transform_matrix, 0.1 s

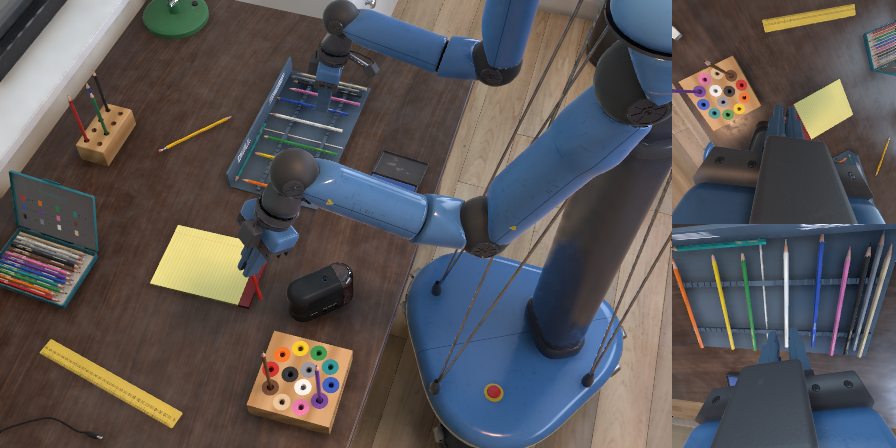R 404 -365 89, 21 5 -98, -33 -94 -12, 17. L 608 123 234, 41 9 -91, 44 -89 11, 6. Base. Camera 564 850 1357, -8 -57 -82, -98 18 -2
right matrix: 0.920 -0.332 0.209 0.404 -0.349 -0.936 0.049 -0.365 0.179 -0.117 -0.977 0.089; gripper: 0.017
left matrix: 0.798 0.438 0.414 0.608 0.442 -0.892 0.093 0.123 0.410 0.109 -0.905 0.234; gripper: 0.006
base: 0.000 0.000 0.000

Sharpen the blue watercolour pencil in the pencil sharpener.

right matrix: 0.876 -0.455 0.160 0.384 -0.452 -0.890 -0.057 -0.397 0.169 -0.022 -0.985 0.073
left matrix: 0.759 0.490 0.429 0.602 0.438 -0.871 0.222 0.147 0.482 0.019 -0.876 0.224; gripper: 0.000
